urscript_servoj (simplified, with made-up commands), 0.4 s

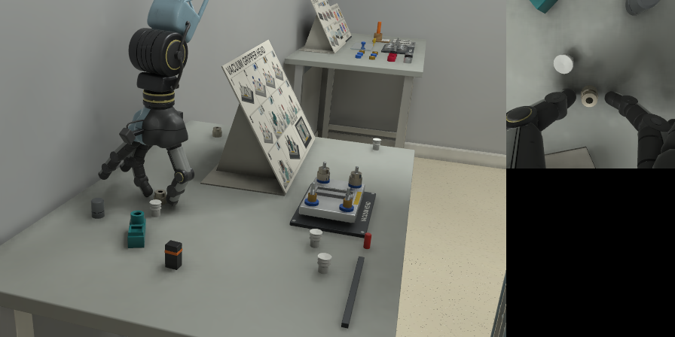R joints 6 92 36 87 91 -36 -90, 642 237 27, 0 0 -100, 99 -15 0, 42, tips 0 -34 175, 30 125 157, 0 31 178, -30 124 157. Torso joints 910. Base. Camera 49 1141 488, 37 -86 -35, -91 -41 5
servoj([0.1013, 1.6074, 0.6262, 1.5104, 1.5894, -0.6209, -1.5689])
rq_move(185)
set_thumb([0.000, -0.034, 0.175])
set_index([0.030, 0.125, 0.157])
set_middle([0.000, 0.031, 0.178])
set_ring([-0.030, 0.124, 0.157])
set_torso([0.910])
set_base([0.000, 0.000, 0.0000])

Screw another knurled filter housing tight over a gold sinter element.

servoj([0.0995, 1.6120, 0.6221, 1.5073, 1.5821, -0.6165, -1.5637])
rq_move(195)
set_thumb([0.000, -0.030, 0.175])
set_middle([0.000, 0.027, 0.178])
set_ring([-0.030, 0.124, 0.158])
